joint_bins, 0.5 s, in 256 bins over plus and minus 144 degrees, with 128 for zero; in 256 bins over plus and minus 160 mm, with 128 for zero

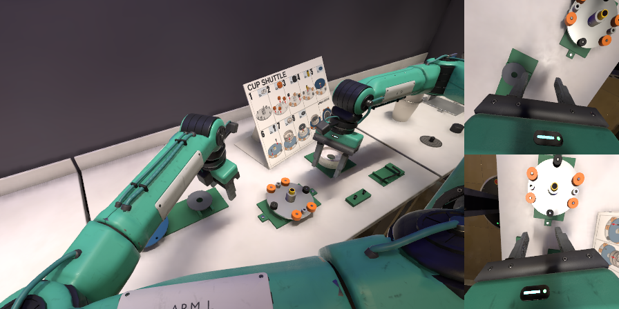R joints 81 26 -87 119 -94 83 -17, 426 -1 980, -7 17 -98, 94 33 -1, 56. L joints 67 68 -70 121 87 -80 -21, 492 295 976, 8 -22 -97, -95 -32 0, 56. Torso joints 664. Base. Camera 78 487 1471, 68 -36 -64, -47 -88 0

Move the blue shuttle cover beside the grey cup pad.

127 121 129 120 129 126 124 131 126 133 130 122 131 130 119 130 128 128 128 128
